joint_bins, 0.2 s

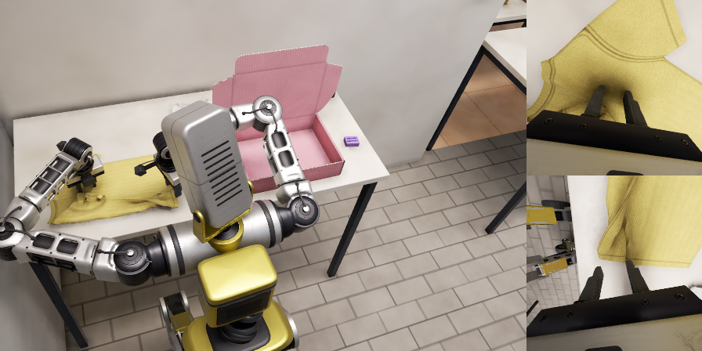R joints 113 4 -93 102 -71 87 -9, 327 53 70, 7 -5 -100, 96 27 6, 41. L joints 96 64 -90 110 -96 87 -121, 456 297 16, 21 5 -98, 23 -97 0, 34. Torso joints 230. Base. Camera -536 227 1196, 56 -31 -77, -38 -92 9

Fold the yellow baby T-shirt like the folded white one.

129 131 129 132 135 125 154 95 128 128 128 128 128 128 128 78 128 128 128 128
